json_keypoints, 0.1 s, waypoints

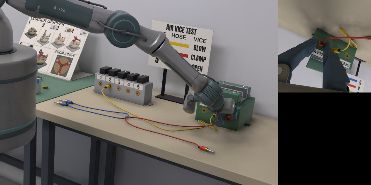R 793 -435 59, 83 9 -56, -20 97 -15, 24. Camera -696 -1135 607, 76 58 -29, 62 -78 9
{"arm": {"points": [694.1, -445.4, 126.1, 797.8, -456.1, 62.7, 788.8, -413.2, 56.3]}}

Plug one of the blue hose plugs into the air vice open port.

{"arm": {"points": [677.1, -432.1, 155.2, 780.4, -441.9, 91.1, 771.2, -399.0, 85.0]}}
